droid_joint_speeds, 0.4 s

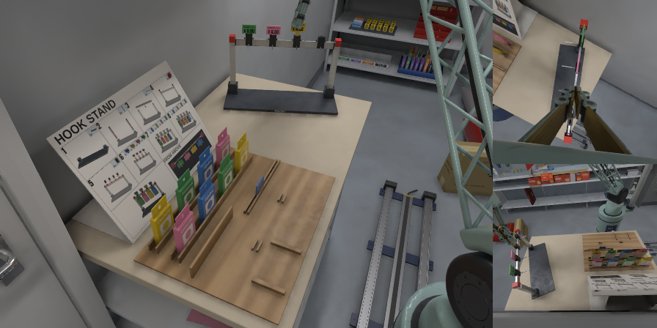R joints 55 42 55 12 80 -78, 635 -746 1145, 20 7 -98, 35 -94 0, 3. Torso joints 10. Base. Camera 293 427 1529, 31 -70 -64, -91 -42 1

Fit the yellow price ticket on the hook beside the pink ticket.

[0.00, 0.00, 0.05, 0.00, -0.05, -0.01, 1.00, 0.000, 0.000, 0.000, 0.000]
